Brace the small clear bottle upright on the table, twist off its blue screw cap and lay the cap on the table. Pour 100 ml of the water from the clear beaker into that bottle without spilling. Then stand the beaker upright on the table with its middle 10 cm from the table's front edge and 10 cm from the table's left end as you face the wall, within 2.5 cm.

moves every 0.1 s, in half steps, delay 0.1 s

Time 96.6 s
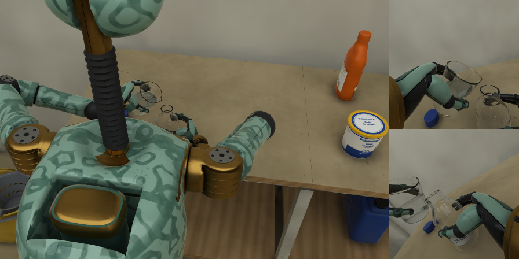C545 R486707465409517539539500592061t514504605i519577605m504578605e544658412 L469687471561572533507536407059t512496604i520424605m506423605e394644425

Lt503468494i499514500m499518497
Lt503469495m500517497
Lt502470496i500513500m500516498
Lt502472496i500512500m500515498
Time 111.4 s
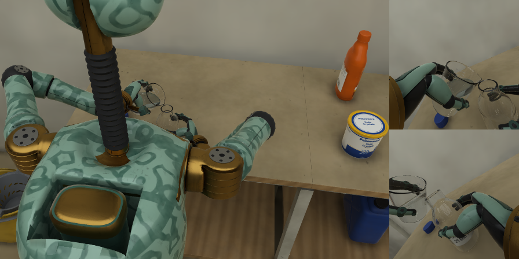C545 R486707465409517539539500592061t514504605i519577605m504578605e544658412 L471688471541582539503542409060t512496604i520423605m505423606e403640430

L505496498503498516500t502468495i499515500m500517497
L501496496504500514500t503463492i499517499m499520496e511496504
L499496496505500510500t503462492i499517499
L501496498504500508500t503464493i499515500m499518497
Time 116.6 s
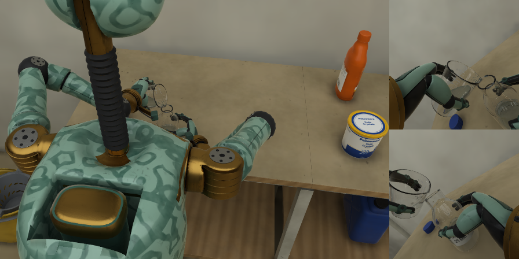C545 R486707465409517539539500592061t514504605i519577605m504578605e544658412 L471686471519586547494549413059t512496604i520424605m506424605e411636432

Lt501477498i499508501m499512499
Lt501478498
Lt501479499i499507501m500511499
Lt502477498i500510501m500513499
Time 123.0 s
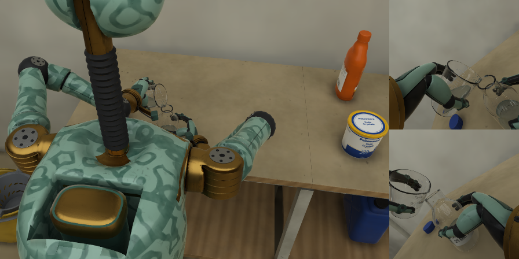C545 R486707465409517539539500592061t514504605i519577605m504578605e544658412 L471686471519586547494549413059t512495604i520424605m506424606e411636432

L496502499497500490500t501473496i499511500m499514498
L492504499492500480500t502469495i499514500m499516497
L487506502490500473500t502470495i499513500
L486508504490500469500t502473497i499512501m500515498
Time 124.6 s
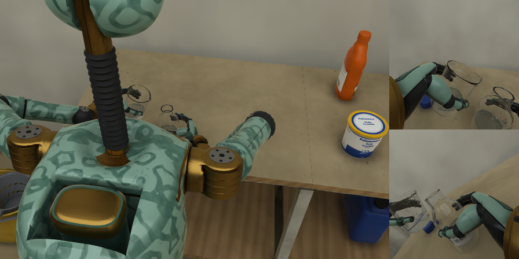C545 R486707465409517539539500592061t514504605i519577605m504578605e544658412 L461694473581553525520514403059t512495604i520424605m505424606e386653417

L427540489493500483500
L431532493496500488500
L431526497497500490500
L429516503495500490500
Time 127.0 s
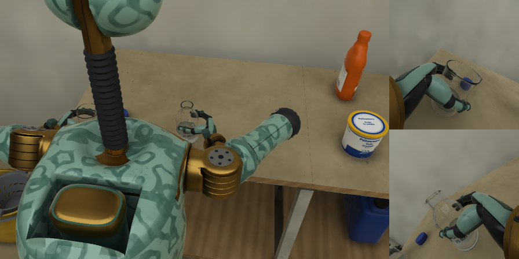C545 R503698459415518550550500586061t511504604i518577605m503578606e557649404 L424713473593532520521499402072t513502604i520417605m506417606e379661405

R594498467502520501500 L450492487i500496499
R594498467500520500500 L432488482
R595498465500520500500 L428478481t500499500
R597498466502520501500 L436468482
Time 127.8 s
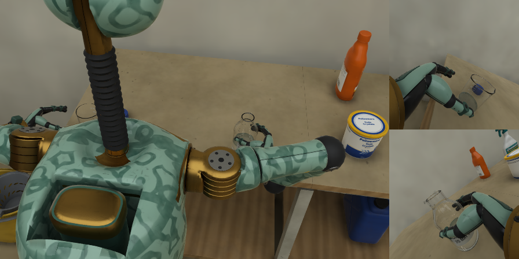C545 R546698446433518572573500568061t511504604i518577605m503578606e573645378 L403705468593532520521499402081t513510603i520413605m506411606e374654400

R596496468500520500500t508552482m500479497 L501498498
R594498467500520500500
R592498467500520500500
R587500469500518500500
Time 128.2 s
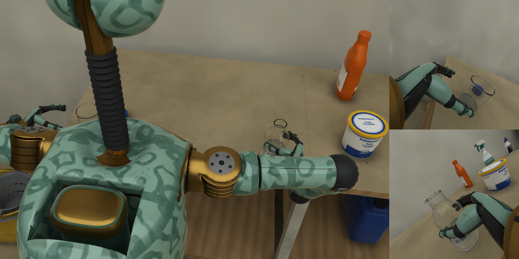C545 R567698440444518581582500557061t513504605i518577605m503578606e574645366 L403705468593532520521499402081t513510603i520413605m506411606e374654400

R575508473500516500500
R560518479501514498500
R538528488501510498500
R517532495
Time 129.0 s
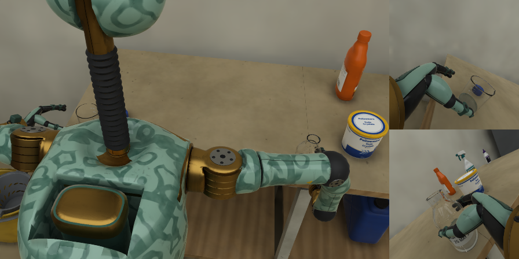C545 R587706434455518588589500545060t514504605i518577605m502577606e573650374 L403705468593532520521499402081t513510603i520412605m506411606e374654400

hold
hold
hold
hold
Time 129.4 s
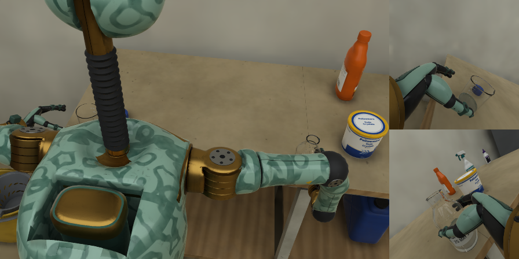C545 R587706434455518588589500545060t514504605i518577605m502577606e573650374 L403705468593532520521499402081t513510603i520412605m506411606e374654400

R499500497t504552482m501480497 L498500499
R501500498
hold
L499500497
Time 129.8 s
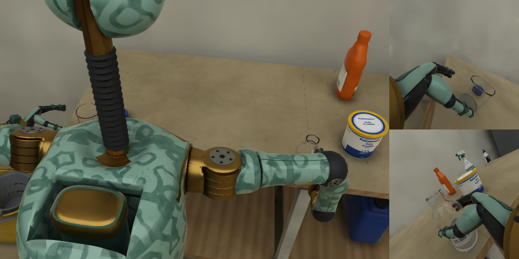C545 R587706434455518588589500545060t514504605i518577605m503577606e573650374 L403705468593532520521499402081t513510603i520412605m506411606e374654400

hold
hold
hold
hold
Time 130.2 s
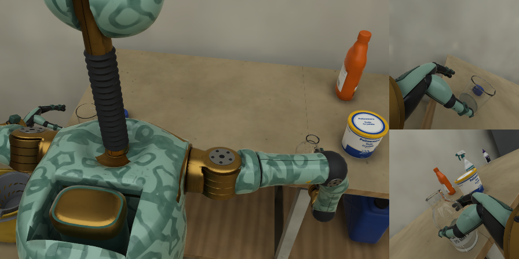C545 R587706434455518588589500545060t513504605i518577605m503577606e573651374 L402705468593532520521499402081t513510603i520412605m506411606e374654400

hold
hold
R501502498t501534494i499479499m501488499
Rt500506500i500496500m500498500
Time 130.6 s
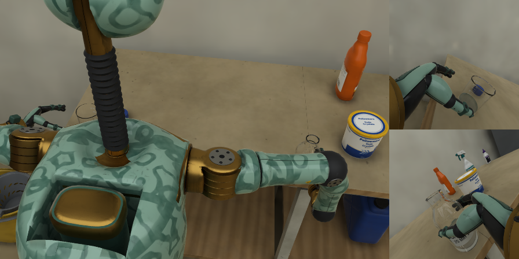C545 R587706434456518588589500545060t513504605i518577605m503577606e573651374 L402705468593532520521499402081t513510603i520412605m506411606e374654400

R499500497t500499500i500501500m500501500
Rt500498500i500503500m499503500
Rt500497499i500503500m500503500
Rt500495499i500506500m500506500
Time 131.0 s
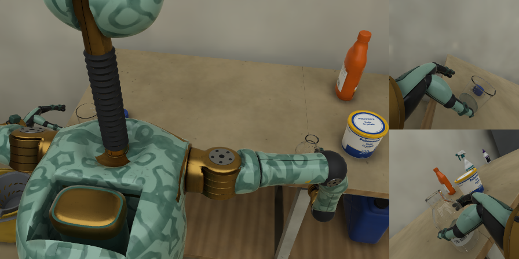C545 R587706434456518588589500545066t513501604i518579605m503579606e573651375 L402705469593532520521499402081t513510603i520412605m506411606e374654400

Rt500485498i500509499m500509500
Rt500487498
Rt500492499
Rt499499500m500502499
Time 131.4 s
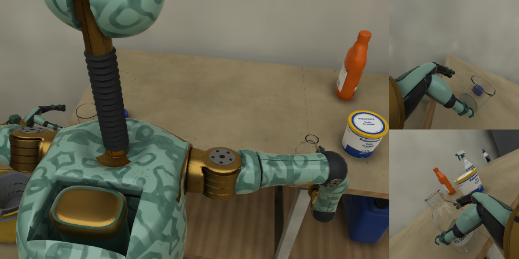C545 R587706434456518588589500545080t513492603i518587605m503587606e573651375 L403705468593532520521499402081t513510603i520412605m506411606e374654400

hold
hold
hold
hold
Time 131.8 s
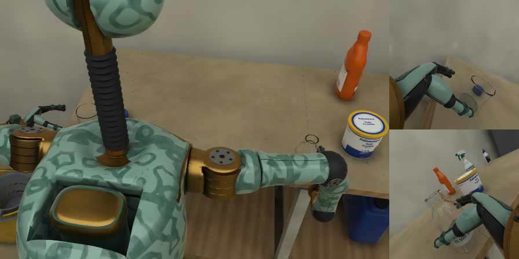C545 R587706434456518588589500545080t513488603i518589604m503590605e573651375 L403705468593532520521499402081t513510603i520412605m506411606e374654400

hold
Rt500501500
hold
hold
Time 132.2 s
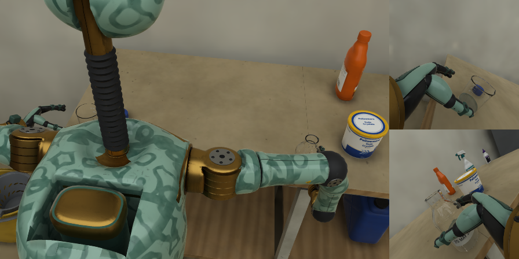C545 R587706434456518588589500545080t513489603i518589604m503590605e573651375 L402705468593532520521499402081t513510603i520412605m506411606e374654400

hold
hold
hold
hold
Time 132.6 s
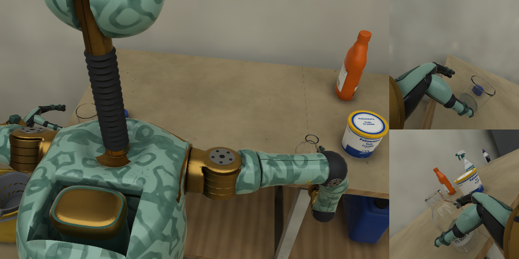C545 R587706434456518588589500545080t513490603i518589604m503590605e573651375 L402705468593532520521499402081t513510603i520412605m506411606e374654400

hold
hold
hold
hold
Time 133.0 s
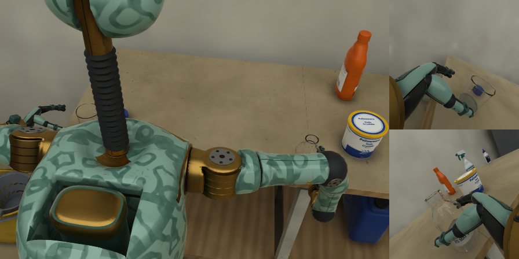C545 R587706434456518588589500545080t513490603i518589604m503590605e573651375 L402705468593532520521499402081t513510603i520412605m506411606e374654400

hold
hold
hold
hold
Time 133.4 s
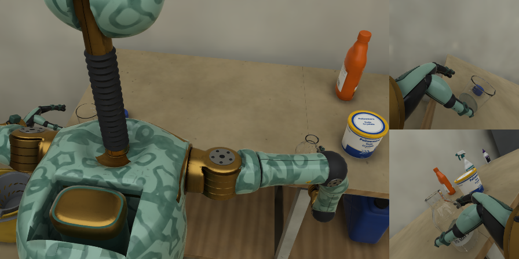C545 R587706434456518588589500545080t513490603i518589604m503590605e573651375 L402705468593532520521499402081t513510603i520412605m506411606e374654400

hold
hold
hold
hold
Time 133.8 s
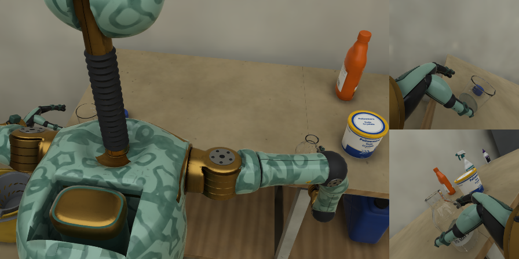C545 R587706434456518588589500545080t513490603i518589604m503590605e573651375 L402705468593532520521499402081t513510603i520412605m506411606e374654400

hold
hold
hold
hold
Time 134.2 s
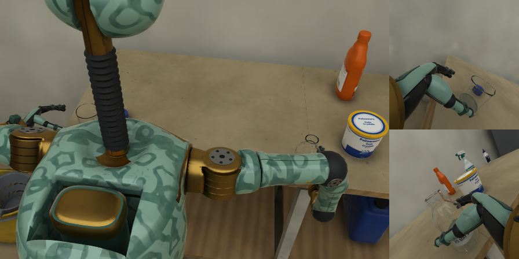C545 R587706434456518588589500545080t513490603i518589604m503590605e573651375 L402705468593532520521499402081t513510603i520412605m506411606e374654400

hold
hold
hold
hold
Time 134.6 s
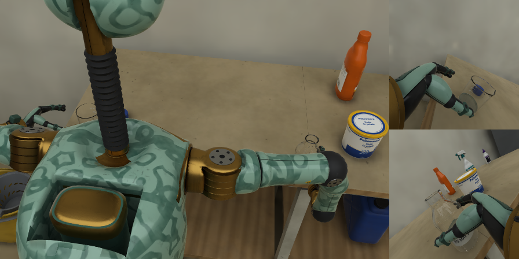C545 R587706434456518588589500545080t513490603i518589604m503590605e573651375 L402705468593532520521499402081t513510603i520412605m506411606e374654400

hold
hold
hold
hold
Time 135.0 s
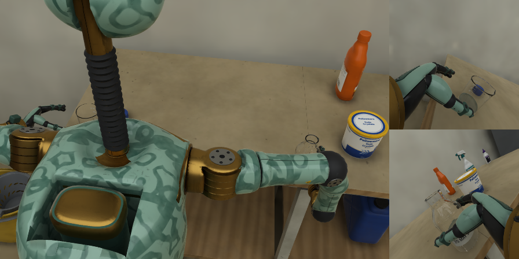C545 R587706434456518588589500545080t513490603i518589604m503590605e573651375 L402705468593532520521499402081t513510603i520412605m506411606e374654400

hold
hold
hold
hold
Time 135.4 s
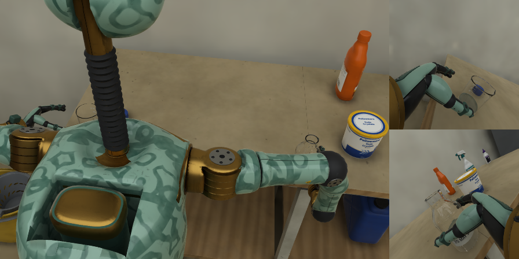C545 R587706434456518588589500545080t513490603i518589604m503590605e573651375 L402705468593532520521499402081t513510603i520412605m506411606e374654400

R502500494
R509500482
R516496465
R526492445
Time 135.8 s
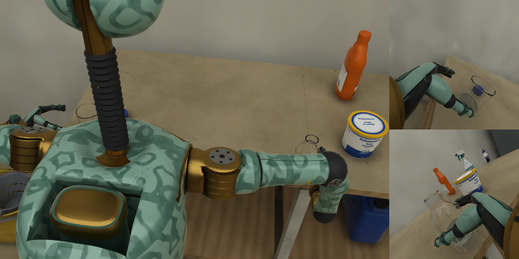C545 R588706433455518588589500545080t513490603i518589604m503590605e573651374 L402705468593532520521499402081t513510603i520412605m506411606e374654400

R532484433
R535472432
R526468443
R513474462501500503500
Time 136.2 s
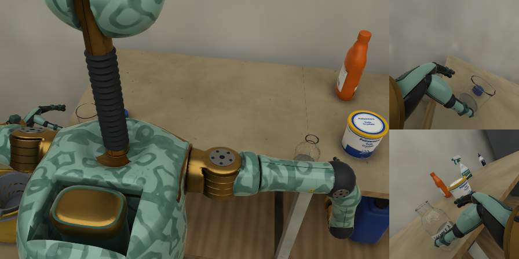C545 R595703420455518588589500545080t513490603i518589604m503590605e574648364 L403705468593532520521499402081t513510603i520412605m506411606e374654400

R508482477502500501500
hold
hold
hold
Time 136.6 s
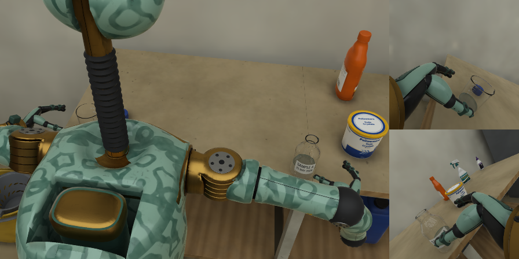C545 R597699414456517588589500545080t513490603i518589604m503590605e573648350 L403705468593532520521499402081t513510603i520412605m506411606e374654401

hold
hold
R498498495
hold
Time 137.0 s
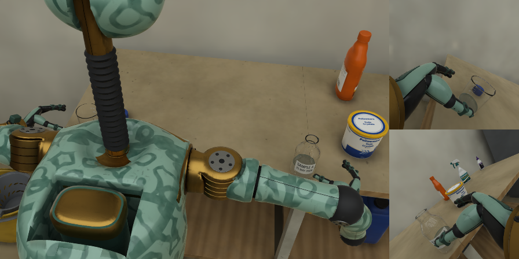C545 R597699415455517588589500545080t513490603i518589604m503590605e573648351 L403705469593532520521499402081t513510603i520412605m506411606e374654400

hold
hold
hold
hold
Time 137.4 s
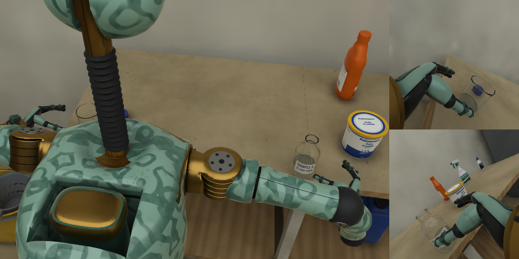C545 R597699414455517588589500545080t513490603i518589604m503590605e573648350 L403705468593532520521499402081t513510603i520412605m506411606e374654400

hold
hold
hold
hold
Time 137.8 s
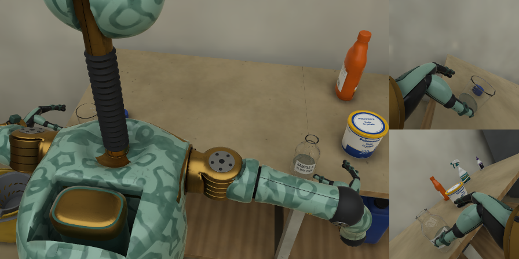C545 R597699414455517588589500545080t513490603i518589604m503590605e573648350 L403705468593532520521499402081t513510603i520412605m506411606e374654400

hold
hold
hold
hold
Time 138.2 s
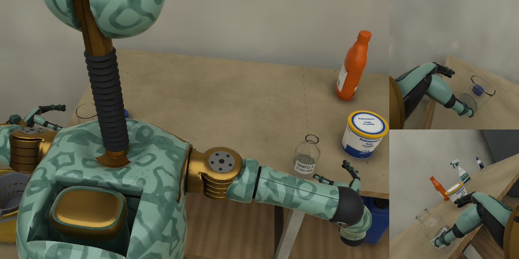C545 R597699414455517588589500545080t513490603i518589604m503590605e573648350 L403705468593532520521499402081t513510603i520412605m506411606e374654400

hold
hold
hold
hold
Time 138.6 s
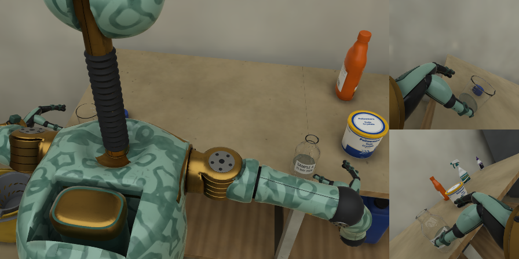C545 R597699414455517588589500545080t513490603i518589604m503590605e573648350 L403705468593532520521499402081t513510603i520412605m506411606e374654400

hold
hold
hold
hold
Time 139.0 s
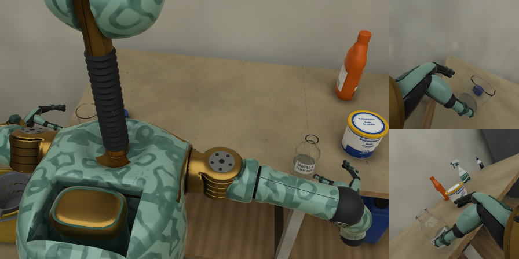C545 R597699414455517588589500545080t513490603i518589604m503590605e573648350 L403705468593532520521499402081t513510603i520412605m506411606e374654400

hold
hold
hold
hold
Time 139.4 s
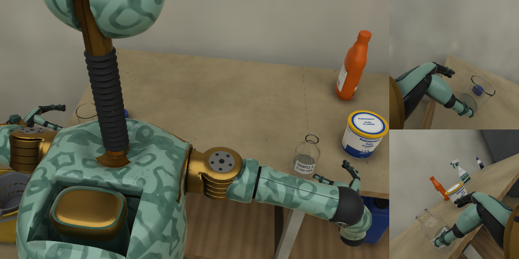C545 R597699414455517588589500545080t513490603i518589604m503590605e573648350 L403705468593532520521499402081t513510603i520412605m506411606e374654400

hold
hold
hold
hold
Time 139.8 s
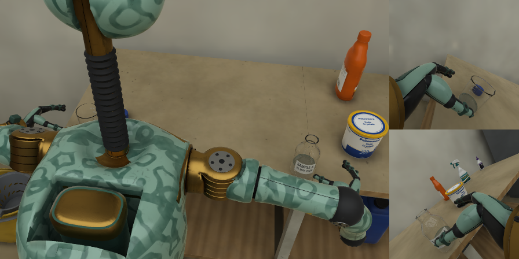C545 R597699414455517588589500545080t513490603i518589604m503590605e573648350 L403705468593532520521499402081t513510603i520412605m506411606e374654400

hold
hold
hold
hold
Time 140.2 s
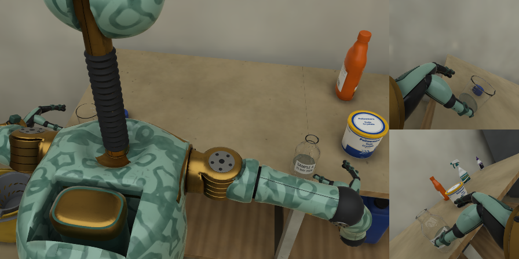C545 R597699414455517588589500545080t513490603i518589604m503590605e573648350 L403705468593532520521499402081t513510603i520412605m506411606e374654400

hold
hold
hold
hold
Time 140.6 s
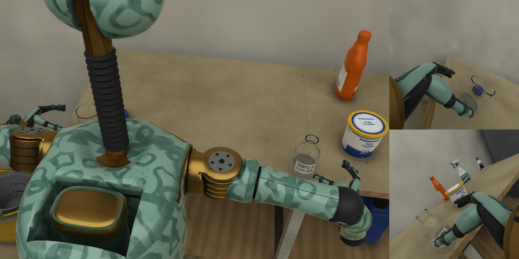C545 R597699414455517588589500545080t513490603i518589604m503590605e573648350 L403705468593532520521499402081t513510603i520412605m506411606e374654400

hold
hold
hold
hold
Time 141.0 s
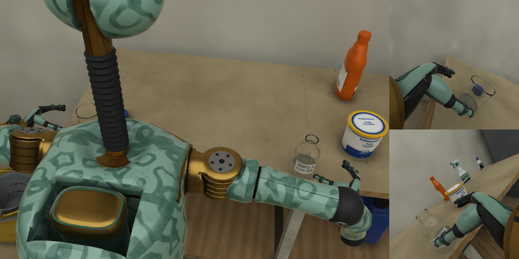C545 R597699414455517588589500545080t513490603i518589604m503590605e573648350 L403705468593532520521499402081t513510603i520412605m506411606e374654400

hold
hold
hold
hold
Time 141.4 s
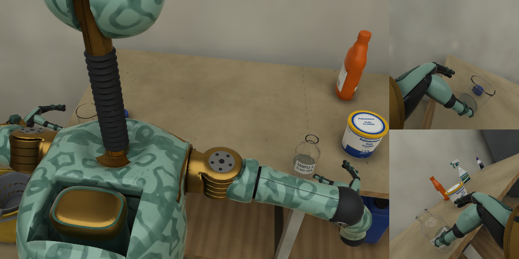C545 R597699414455517588589500545080t513490603i518589604m503590605e573648350 L403705468593532520521499402081t513510603i520412605m506411606e374654400

hold
hold
hold
hold
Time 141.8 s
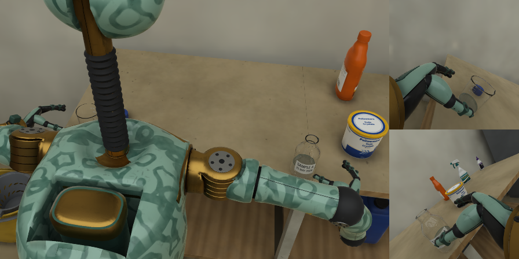C545 R597699414455517588589500545080t513490603i518589604m503590605e573648350 L403705468593532520521499402081t513510603i520412605m506411606e374654400

hold
hold
hold
hold
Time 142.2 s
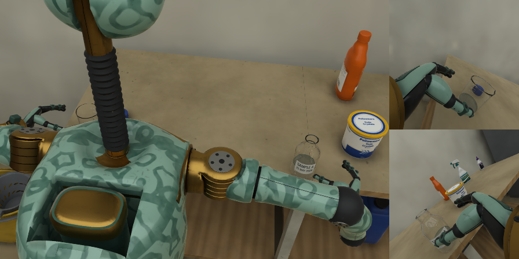C545 R597699414455517588589500545080t513490603i518589604m503590605e573648350 L403705468593532520521499402081t513510603i520412605m506411606e374654400

hold
hold
hold
hold
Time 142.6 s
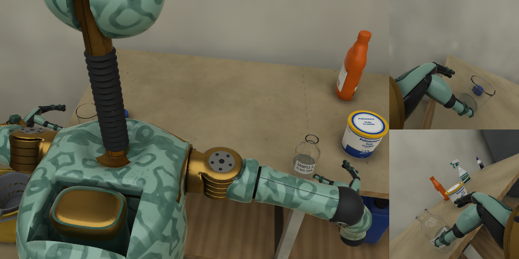C545 R597699414455517588589500545080t513490603i518589604m503590605e573648350 L403705468593532520521499402081t513510603i520412605m506411606e374654400

hold
hold
hold
hold
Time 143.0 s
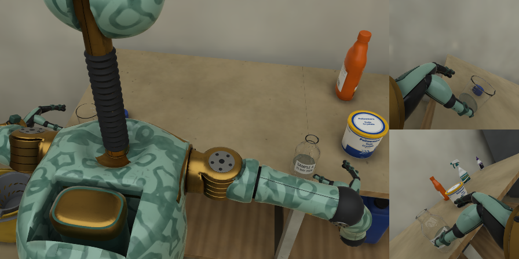C545 R597699414455517588589500545080t513490603i518589604m503590605e573648350 L403705468593532520521499402081t513510603i520412605m506411606e374654400

hold
hold
hold
hold
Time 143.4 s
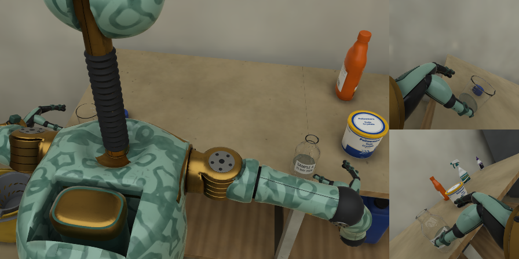C545 R597699414455517588589500545080t513490603i518589604m503590605e573648350 L403705468593532520521499402081t513510603i520412605m506411606e374654400

hold
hold
hold
hold
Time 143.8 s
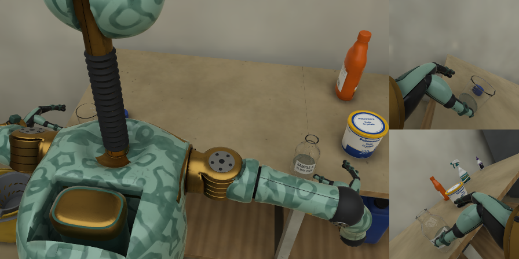C545 R597699414455517588589500545080t513490603i518589604m503590605e573648350 L403705468593532520521499402081t513510603i520412605m506411606e374654400

hold
hold
hold
hold
